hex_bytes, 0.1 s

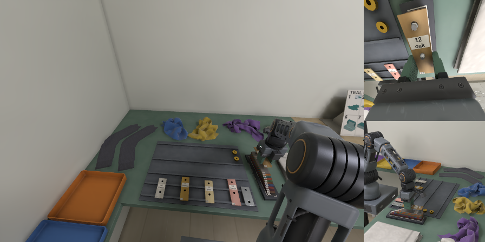R 392 529 409, 0 100 0, 100 0 -2, 35. Base. Camera 628, 0 60 80, 100 0 0

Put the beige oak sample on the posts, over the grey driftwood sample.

8007FE81A800800800B34800800800
